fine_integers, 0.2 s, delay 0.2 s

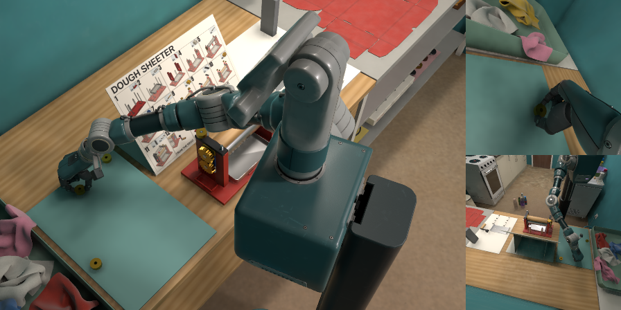R 678 -78 25, 0 1 -100, 84 55 0, 12, tips 15 27 124, 15 65 125, 6 43 64, -9 41 58, -21 41 52. Base. Camera -39 460 1220, 25 -55 -80, -91 -41 0
67758,-7758,2549,-14879,-27597,-72,1180,1548,2748,12390,1518,6523,12514,647,4332,6426,-945,4090,5752,-2122,4059,5228,0,0,0

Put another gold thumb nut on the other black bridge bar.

66137,-8163,7355,-14579,-27753,-67,0,1603,3893,12118,1698,5261,12175,646,4430,6269,-1043,4173,5673,-2149,4228,5078,2,-3,1
